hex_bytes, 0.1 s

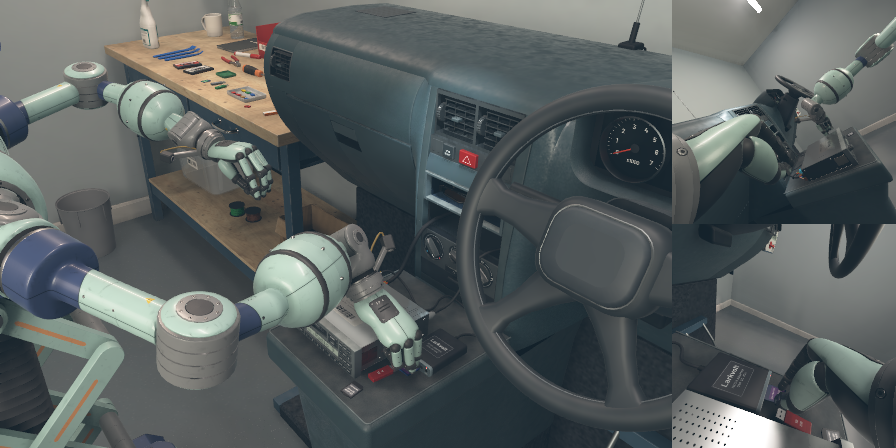R 100 688 765, 18 98 6, 52 -4 -86, 0, tips 14 36 125, 16 57 126, 7 44 67, -10 41 60. L -172 538 1102, 50 79 -36, -64 61 46, 0, tips 14 -45 123, 22 -52 126, 4 -50 125, -12 -51 122. Camera 713, -1 49 87, 100 2 0

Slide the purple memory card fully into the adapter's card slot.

8147FE804800800800FFF800800800800800800800800800800800800800800800800800800FFF800800800800800800800800800800800800
